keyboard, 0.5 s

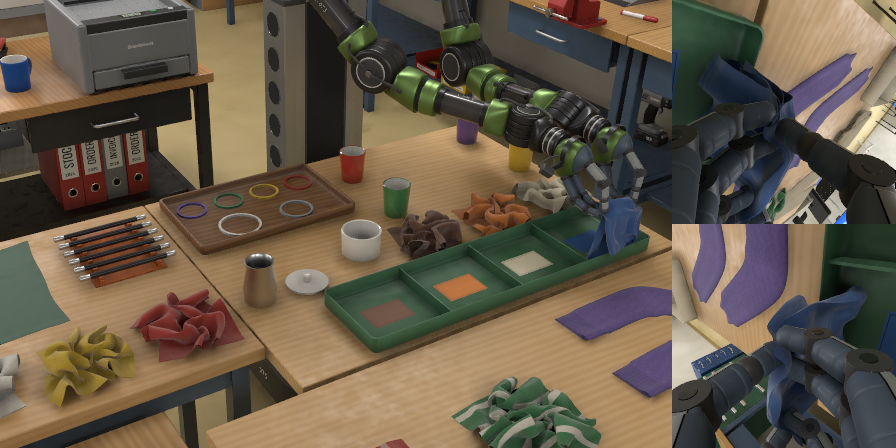R 543 879 1585, 47 70 -53, -42 71 56, 0, tips 0 -8 145, 12 4 146, -12 4 147. L 620 879 1632, 32 70 -64, 61 -67 -43, 0, tips 0 3 144, 12 -14 144, -12 -9 147. Base. Camera 1003, 1 50 86, 100 -1 0

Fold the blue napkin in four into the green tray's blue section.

R> a17 f19 w28 k2 l1 L> a17 f19 w29 k1 l1
